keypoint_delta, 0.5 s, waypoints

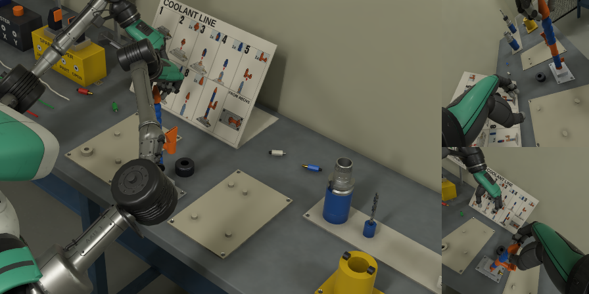R -121 960 1404, -12 98 15, 59 -5 81, 16, tips 15 31 124, 24 62 125, 6 62 124, -10 43 56, -22 42 51. L -157 1033 1619, 0 100 0, -91 0 42, 43, tips 15 -18 125, 24 -76 126, 6 -75 125, -10 -40 66, -22 -39 60. Camera 1249, 2 62 79, 100 -3 0

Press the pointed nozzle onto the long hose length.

R500509503509500509491502485t502518495i498489496m500494498r499500500l501499501 L501500501499501500499501500t500500499i500500500m500500500l500500500
